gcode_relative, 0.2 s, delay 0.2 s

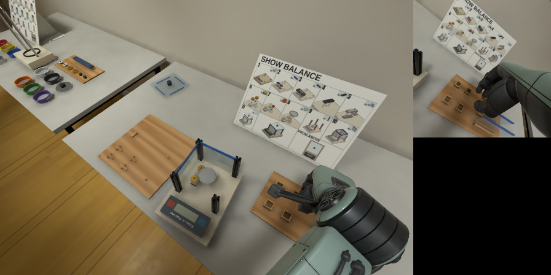R 639 67 170, 0 0 -100, 96 29 0, 18, tips 20 38 148, 31 74 150, 8 74 150, -13 48 79. Base. Camera 347 68 661, 34 50 -79, 80 -60 -3

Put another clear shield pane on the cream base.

G91 G1 X14.5 Y-27.9 Z-7.1
